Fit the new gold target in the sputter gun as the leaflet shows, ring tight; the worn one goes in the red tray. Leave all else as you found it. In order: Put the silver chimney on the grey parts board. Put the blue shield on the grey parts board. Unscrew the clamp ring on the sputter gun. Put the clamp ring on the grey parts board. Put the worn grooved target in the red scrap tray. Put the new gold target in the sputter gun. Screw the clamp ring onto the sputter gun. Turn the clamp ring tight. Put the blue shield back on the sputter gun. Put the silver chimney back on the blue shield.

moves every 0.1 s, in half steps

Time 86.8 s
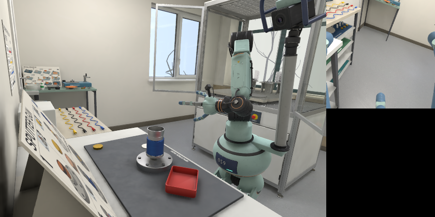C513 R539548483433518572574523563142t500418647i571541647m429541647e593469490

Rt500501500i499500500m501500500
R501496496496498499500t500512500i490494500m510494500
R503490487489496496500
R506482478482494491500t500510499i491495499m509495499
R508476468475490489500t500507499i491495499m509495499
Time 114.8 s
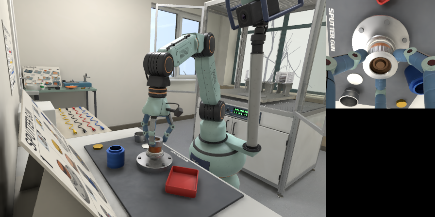C513 R496562401500600500409500459045t500469646i526515646m473516646e541477472

R500498500500392500500
R500498502500392500500
R498498502500390500500
R498498500502392498500
R498498500502392498500
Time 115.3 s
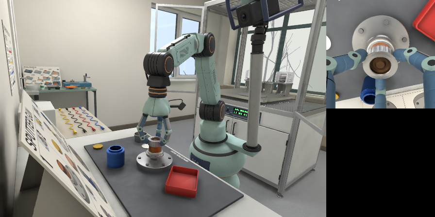C513 R496562401500600500486500401045t500469646i526515646m473516646e541477472

R498498500500392500500
R500496500500390500500t500521491m523485488
R500496500500390500500
R498498500500392498500
R498498500500390498500
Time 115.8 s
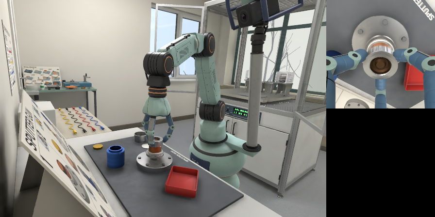C513 R496562401500600500577500437045t500470646i526515646m473516646e541477472

R500496498500392500500
R500496498500392500500
R500498498500392500500
R500496498500392500500
R500496500500394500500
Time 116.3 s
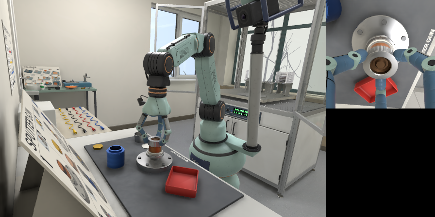C513 R496562401500600500595500532045t500470646i526515646m473516646e541477472

R500498500500408498500
R500496500500430500500
R502496500500460500500
hold
hold
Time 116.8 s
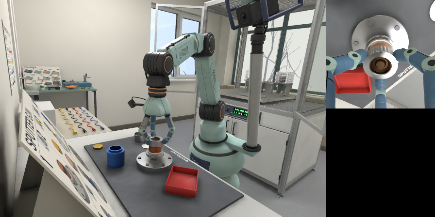C513 R496562401500600500572500569045t500470646i526515646m473516646e541477472

hold
R502498500500502500500t500511496i487492494m513491495
R502498500500506500500t500501500i499500500m500500501
R500498500500518500500t500498500i502501500m498501500
R500498500500532500500t500496500i503502500m496502500
R500500500500552500500t500494500i505504500m494502500
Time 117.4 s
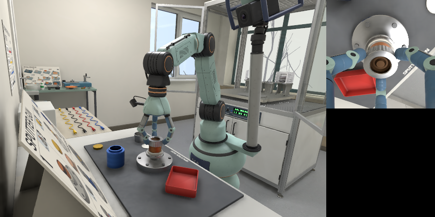C513 R496562401500600500584500555052t500466646i529516646m470518646e541476472

R500500500500574500500t500494500i505504500m495502500
R500500500500590502500t500497500m497501500
R500500500500602502500i502501500m499501500
R500500500500606500500
R500502500500604500500
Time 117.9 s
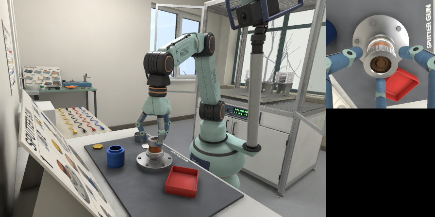C513 R496562401500600500595500470061t500462646i533519647m467519647e542476472

R500502500500604500500
R500500500500606500500
R500500500500604500500
R500500500500604500500
R500500500500606500500
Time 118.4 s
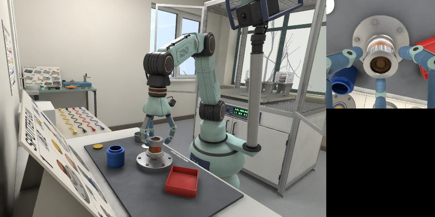C513 R496562401500600500527500404061t500462646i533519647m467519647e542476472

R500500500500606500500
R500500500500604500500
R500500500500604500500
R500500500500604500500
R500500500500606500500
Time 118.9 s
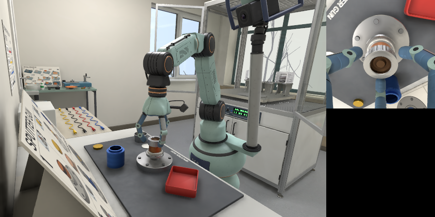C513 R496562401500600500435500424061t500462646i533519647m467519647e541476472

R500500500500606502500
R500500500500606502500
R500500500500604500500
R500500500500604500500
R500500500500604500500
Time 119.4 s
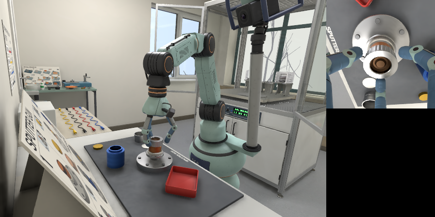C513 R496562401500600500401500512061t500462646i533519647m467519647e541477472

R500498500500604502500
R500498500500606502500
R500500500500606500500
R500500500500604500500
R500500500500604502500
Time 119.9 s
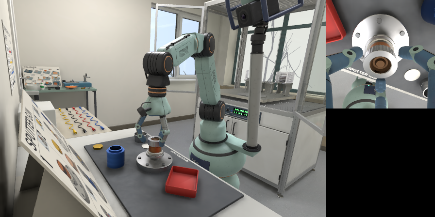C513 R496562401500600500456500590061t500462646i533519647m467519647e541477472

R500500500500588502500
R500500500500566500500
R500500500500538500500
hold
hold
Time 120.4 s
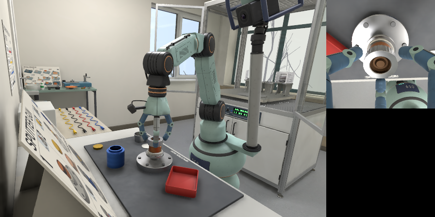C513 R496562401500600500495500600061t500462646i533519647m467519647e541477472

Rt500506500i495497500m505497500
R500500500500496500500t500512500i490494500m510494500
R500500500500490500500t500511500i490494500m510494500
R500500500500484500500t500505499i493496498m507496498
R500500500500470500500t500512495i484491493m516491493
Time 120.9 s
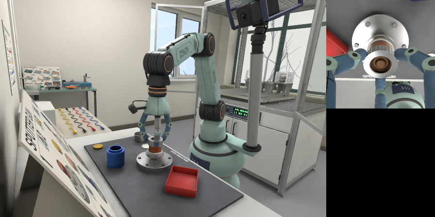C513 R496562401500600500486500599047t500468647i527516647m472516647e541477472

R500502500500450500500t500520491i475485487m525486487
R500500500500424500500t500521491i475484486m526486486
R500498500500402500500
R500498500500392498500i476484487m525486487
R500498500500390498500
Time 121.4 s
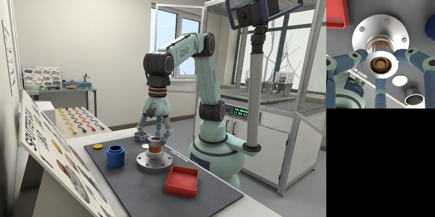C513 R496562401500600500418500557045t500470646i526516646m473515646e541477472

R500498500500392498500
R500498500500390500500
R500498500500392500500
R500498500500392498500
R500498500500392498500
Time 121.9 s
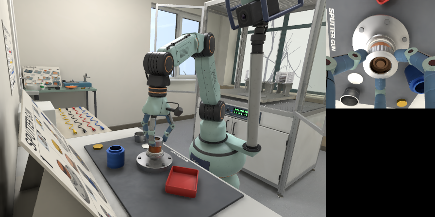C513 R496562401500600500408500460045t500470646i526516646m473515646e541477472

R500498500500392500500
R500498500500390500500
R500498500500390498500
R500498500502392498500
R500498500502392500500
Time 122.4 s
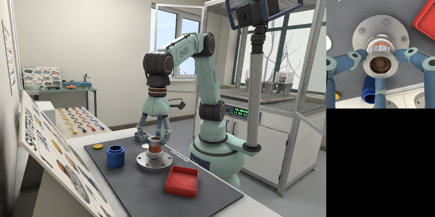C513 R496562401500600500486500401045t500469646i526516646m474515646e541477472

R500498500500390500500
R500498500500392498500
R500498500500392500500i476483488m525487488
R500498500500392500500
R500498500500390500500
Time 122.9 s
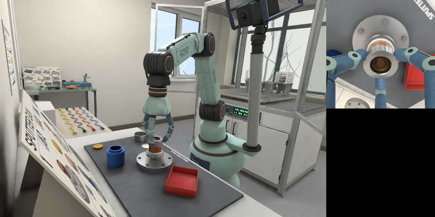C513 R496562401500600500577500436045t500470646i527515646m474515646e542476472

R500498500500390500500
R500498500500390500500
R500498500500390500500
R500498500500390500500
R500498500500394500500
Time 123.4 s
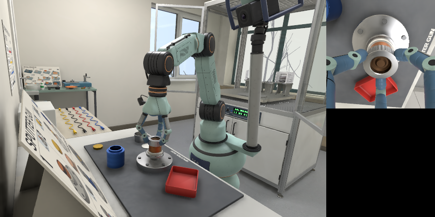C513 R496562401500600500595500532045t500470646i527515646m474515646e542476472

R500498500500408500500
R500498500500430500500
R500498500500460500500
hold
hold
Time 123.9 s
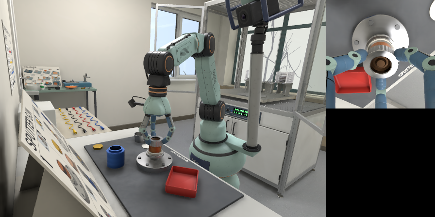C513 R496562401500600500572500569045t500470646i527515646m474515646e542476472

hold
R500498500500502500500t500510496i487491494m512492495
R500498500500506500500t500501500i499500500m500499500
R500498500500516500500t500498500i502501500m498501500
R498500500500530500500t500496500i503502500m496502500
R498500500500554500500t500494500i505503500m495503500
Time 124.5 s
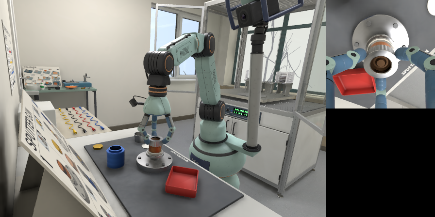C513 R496561401500600500580500559051t500467646i530516647m472517646e542476472

R500500500500574500500t500494500i504503500m494503500
R500500500500590500500t500497500m496502500
R500500500500600500500
R500500500500604500500
R502500500500606502500
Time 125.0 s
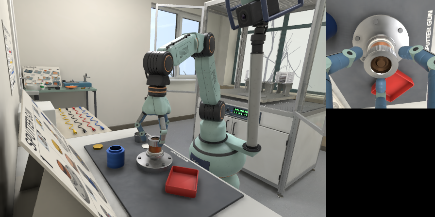C513 R496561401500600500598500480061t500462646i533519647m466520646e541476472

R500500500500606502500
R500500500500606500500
R500500500500604500500
R500500500500606500500
R500500500500604500500
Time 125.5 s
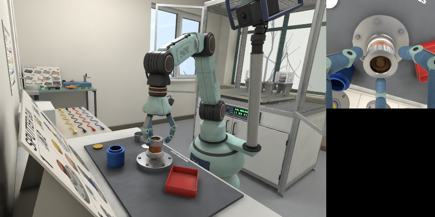C513 R496561401500600500537500407061t500462646i533519647m466520646e542476472

R500500500500606500500
R500500500500606500500
R500500500500606500500
R500500500500606500500
R500500500500604500500
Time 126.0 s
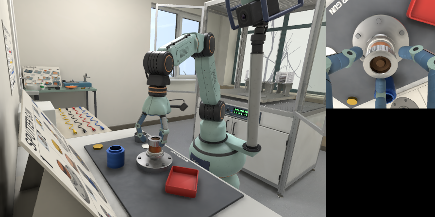C513 R496561401500600500442500418061t500462646i533519647m466520646e541477472

R500500500500604502500
R500500500500604502500
R500500500500606500500
R500500500500604500500
R500500500500606500500
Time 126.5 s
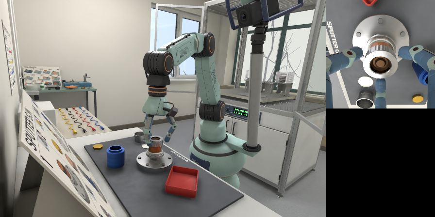C513 R496561401500600500400500503061t500462646i533519647m466520646e541477472

R500500500500604502500
R500500500500606502500
R500500500500604502500
R500500500500606500500
R500500500500602500500
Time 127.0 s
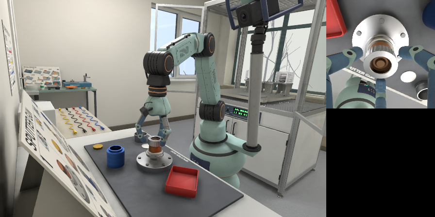C513 R496561401500600500447500585061t500462646i533519647m466520646e541477472

R500500500500586502500
R500500500500568502500
R500500500500538500500
hold
hold
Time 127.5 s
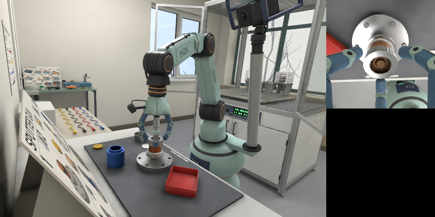C513 R496561401500600500495500600061t500462646i533519647m466520646e541477472

Rt500505500i495497500m504497500
R500500500500496500500t500511500i490494500m510494500
R500500500500490500500t500511500i490494500
R500500500500484500500t500502500i497498499m502499500
R500500502500468500500t500508497i488493495m512494496
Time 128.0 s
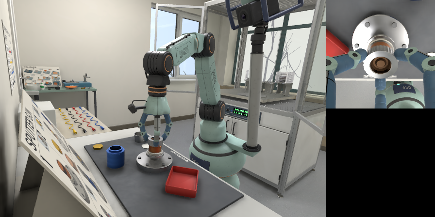C513 R496561401500600500489500599048t500469647i528516647m471516647e541477472

R500500502500450500500t500517493i478487489m522488490
R500500500500424500500t500521491i474485487m526485487
R500498500500402500500
R500498500500392498500
R500498500500390498500
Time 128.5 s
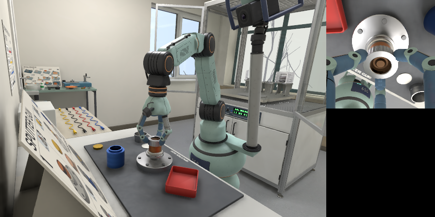C513 R496562401500600500425500566045t500470646i526515646m473515646e541477472

R500498502500390498500
R500498502500392500500
R500498500500390500500
R500498500500390498500
R498498500500392498500
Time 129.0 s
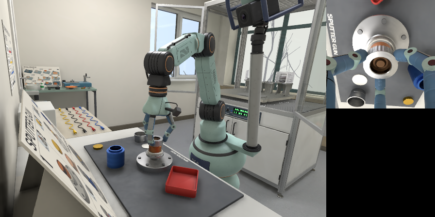C513 R496561401500600500405500469045t500470646i526515646m472515646e542476472

R498498500500392498500
R500496500500390500500m526487488
R500496500500390500500
R500496500500392498500
R498496500502392498500
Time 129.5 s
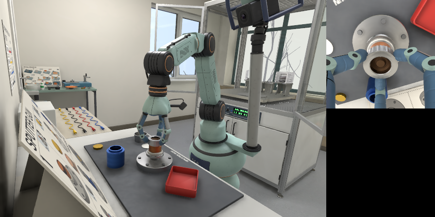C513 R496561401500600499476499403045t500470646i526515646m473515646e542476472

R500496500502392500500
R500496500500392500500
R500496500500390500500
R500496500500390500500
R500496500500390500500
